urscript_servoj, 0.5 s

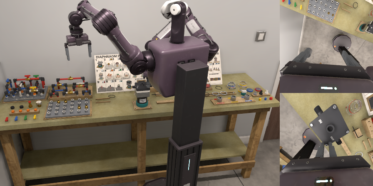R joints 121 3 -129 112 -45 16 -31, 380 -3 185, 0 0 -100, 71 -70 0, 15. L joints 17 146 -11 107 -84 54 96, 314 466 497, 0 0 -100, 0 -100 0, 110. Torso joints 860. Base. Camera -1135 756 1064, 80 -36 -49, -41 -91 0
servoj([2.1167, 0.0502, -2.2581, 1.9582, -0.7825, 0.2810, -0.5325]) # right
rq_move(220) # right
servoj([0.2912, 2.5471, -0.1899, 1.8680, -1.4675, 0.9468, 1.6692]) # left
rq_move(0) # left
set_torso([0.860])
set_base([0.000, 0.000, 0.0000])

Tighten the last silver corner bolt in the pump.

servoj([2.1878, -0.0073, -2.3265, 1.9671, -0.6730, 0.3196, -1.6516]) # right
servoj([0.2908, 2.5465, -0.1891, 1.8684, -1.4671, 0.9467, 1.6704]) # left
set_base([0.000, 0.000, 0.0004])
